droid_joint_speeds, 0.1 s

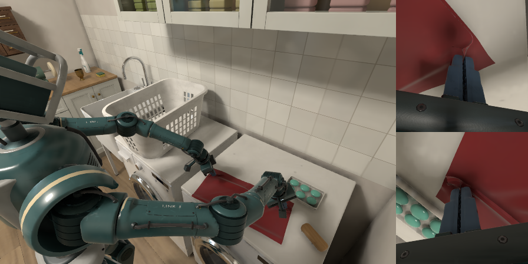R joints 74 45 -101 51 77 -46 -35, 621 -463 873, 36 -18 -91, -71 58 -40, 1. L joints 78 -17 -117 40 -96 49 -152, 570 -131 875, 35 -14 -93, 60 79 11, 2. Torso joints 481. Camera 70 -585 1614, 55 59 -58, 69 -72 -7

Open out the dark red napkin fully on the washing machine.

[-0.02, -0.14, 0.04, -0.22, 0.07, -0.01, -0.12, 1.00, -0.01, 0.00, 0.00, -0.01, 0.00, 0.00, -0.01, 0.95, 0.000]
